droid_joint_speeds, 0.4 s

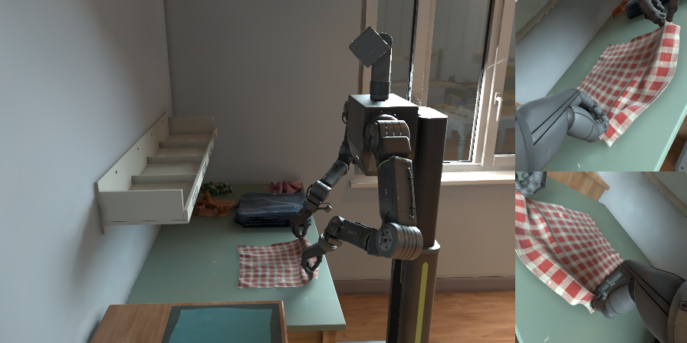R joints -12 48 -46 120 -6 -46 47, 296 -157 48, 0 0 -100, 93 37 0, 0, tips 13 28 104, 17 39 104, 3 37 105, -10 38 102, -23 40 92. L joints 0 44 -67 120 -16 -58 62, 276 98 47, 0 0 -100, -94 35 0, 0, tips 13 -38 102, 17 -46 104, 3 -45 105, -10 -43 102, -23 -45 92. Torso joints 844. Base. Camera 453 1501 867, 0 -95 -31, -100 0 -2

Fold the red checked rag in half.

[0.13, 0.03, 0.05, 0.17, 0.19, -0.23, -0.06, 0.99, 0.000, 0.000, 0.000, 0.000, 0.000, 0.000, 0.000, 0.000, 0.000, 0.000, 0.000, 0.000, 0.000, 0.000, 0.000, 0.14, 0.03, 0.09, 0.18, 0.25, -0.19, -0.13, 0.99, 0.000, 0.000, 0.000, 0.000, 0.000, 0.000, 0.000, 0.000, 0.000, 0.000, 0.000, 0.000, 0.000, 0.002, 0.000, 0.000, 0.000, 0.000, 0.000]
